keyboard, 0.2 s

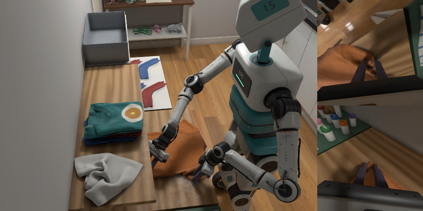R -83 1227 872, -53 69 -48, -67 0 74, 27. L 183 1228 860, -37 92 10, -28 -1 -96, 29. Base. Camera 2006, 0 66 75, 100 0 0

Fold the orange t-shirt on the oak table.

R> f3 x1 L> f1 x1
